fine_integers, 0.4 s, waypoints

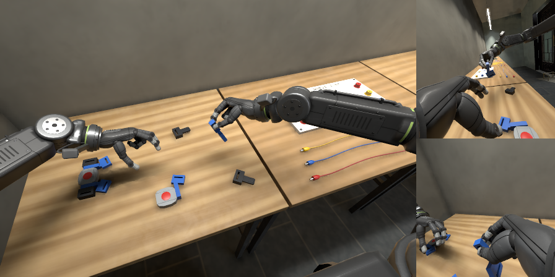R 498 -153 972, -6 79 -61, 99 12 5, 2, tips 11 31 104, 18 45 105, 5 46 105, -9 36 47, -18 35 43. L 481 39 923, -41 -50 -77, -40 85 -34, 60, tips 12 -3 104, 20 -75 105, 5 -75 105, -9 -34 56, -18 -33 50. Base. Camera 129 -24 1346, 64 -19 -74, -29 -96 0
49768,-15332,97240,-15528,-17873,-8112,180,1127,3080,10380,1769,4468,10524,497,4571,10532,-895,3599,4727,-1846,3489,4322,48067,3868,92323,4150,-25180,6135,5976,1241,-299,10434,1961,-7523,10524,531,-7549,10482,-863,-3369,5566,-1807,-3256,4972,0,0,0

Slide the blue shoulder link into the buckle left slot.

50213,-11036,98110,-14696,-16477,-9532,0,1388,4949,9680,1658,3214,9947,435,3553,9927,-913,3624,4718,-1814,3490,4322,48758,4420,93555,8171,-20841,8386,6028,1251,-258,10431,1958,-7539,10523,528,-7565,10484,-869,-3333,5512,-1791,-3258,4978,13,2,2
